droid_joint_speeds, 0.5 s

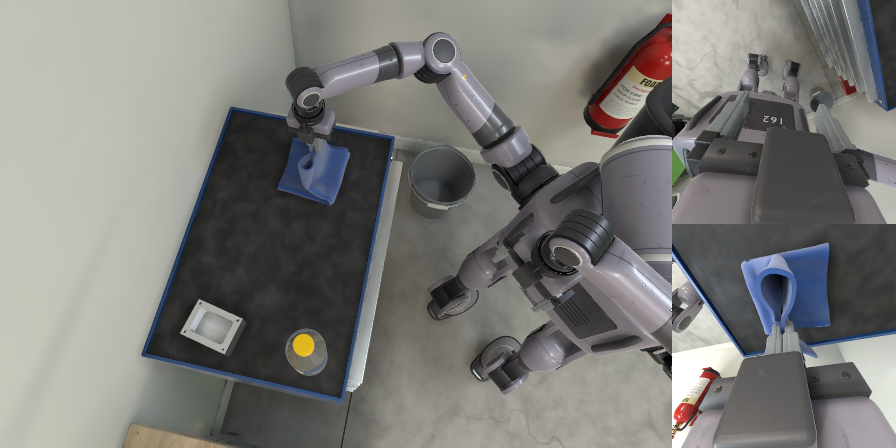R joints -18 116 18 72 117 -99 -48, 381 -565 126, -5 5 -100, 64 -76 -7, 5. L joints 152 -3 -98 71 -28 100 -105, 274 -55 293, 0 0 -100, 0 -100 0, 94. Torso joints 354. Camera 655 -55 1070, -20 -31 -93, -84 54 0

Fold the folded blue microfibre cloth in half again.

[1.30, -0.44, -0.65, 1.02, -0.36, -0.25, 0.69, 1.00, 0.00, 0.00, 0.00, 0.00, 0.00, 0.00, 0.00, 0.00, -0.001]
